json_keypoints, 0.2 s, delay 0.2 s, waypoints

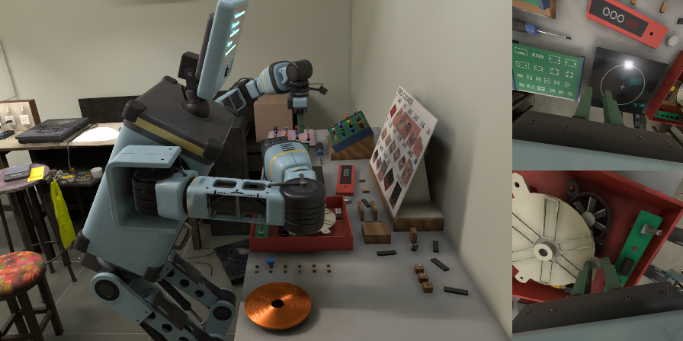R 336 3 52, 1 1 -100, -86 -52 -1, 22. L 409 383 195, -1 0 -100, -1 -100 0, 21. Base. Camera 400 -1095 673, -10 91 -39, 99 8 -7
{"right": {"points": [335.0, 2.4, 172.1, 353.5, 14.0, 52.2, 318.0, -7.4, 51.9]}, "left": {"points": [409.7, 383.7, 315.3, 408.9, 363.0, 195.4, 409.3, 403.7, 195.3]}, "base": [0.0, 0.0, 0.000]}

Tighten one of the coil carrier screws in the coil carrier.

{"right": {"points": [334.3, 2.3, 171.2, 349.4, 11.7, 51.4, 320.8, -6.2, 51.1]}, "left": {"points": [408.9, 383.4, 315.2, 408.6, 362.7, 195.2, 408.9, 403.4, 195.1]}, "base": [-0.1, -0.1, 0.000]}
